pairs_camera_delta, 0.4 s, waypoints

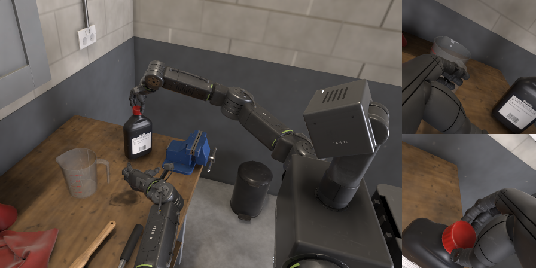R -245 -101 1133, -10 82 56, -68 -47 56, 31, tips 12 17 104, 21 61 106, 5 60 105, -9 35 47, -18 35 43. L -187 108 939, -2 -25 97, 99 10 5, 81, tips 12 8 103, 18 -87 105, 3 -88 105, -11 -88 102, -23 -86 87. Camera 823, 11 -82 -57

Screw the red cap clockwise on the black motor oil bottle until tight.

R: position x=-7 y=-10 z=+15 rotation rx=-0.1 ry=+5.6 rz=+4.2 grip=-15 thumb thumb_x=+4 thumb_y=+33 thumb_z=-12 index index_x=-3 index_y=-19 index_z=-5 middle middle_x=+0 middle_y=-16 middle_z=-6 ring ring_x=+0 ring_y=+0 ring_z=+0 little little_x=+0 little_y=+0 little_z=+0 | L: position x=+0 y=+0 z=-1 rotation rx=+0.0 ry=+0.0 rz=+0.1 thumb thumb_x=+0 thumb_y=+0 thumb_z=+0 index index_x=+0 index_y=+0 index_z=+0 middle middle_x=+0 middle_y=+0 middle_z=+0 ring ring_x=+0 ring_y=+0 ring_z=+0 little little_x=+0 little_y=+0 little_z=+0
